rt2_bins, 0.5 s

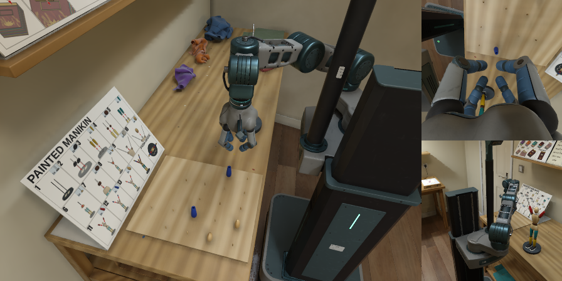R -162 403 174, 9 2 -100, 54 84 7, 33, tips 0 -26 157, 26 0 157, 0 26 158, -26 0 158. Base. Camera -779 314 758, 70 20 -68, 27 -96 0

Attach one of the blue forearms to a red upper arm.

0 126 140 69 129 123 128 203 128 128 128 128 128 128 128 128 128 128 128 128 128 128 128
